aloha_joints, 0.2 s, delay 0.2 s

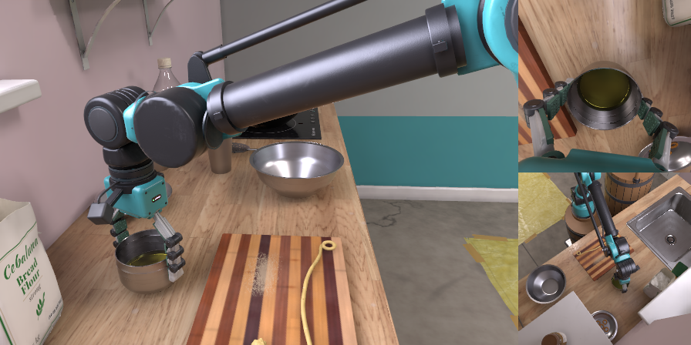R joints -73 28 110 0 90 99, 404 613 31, 0 0 -100, 43 90 0, 103. Camera -89 367 439, 90 10 -43, 10 -99 -3
[-1.282, 0.487, 1.920, 0.000, 1.569, 1.724, 0.89]

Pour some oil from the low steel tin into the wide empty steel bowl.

[-1.216, 0.439, 1.828, 0.030, 1.569, 1.716, 0.79]
